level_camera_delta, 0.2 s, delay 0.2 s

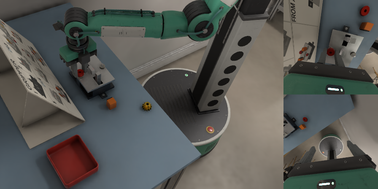R -64 672 1048, 0 100 0, -25 0 97, 110. L -118 810 707, 1 100 0, 78 0 63, 27. Base. Camera 889, 9 79 61, 99 -12 0

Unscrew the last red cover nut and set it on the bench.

R500500500500500500500 L501501502500474500515 B500500500
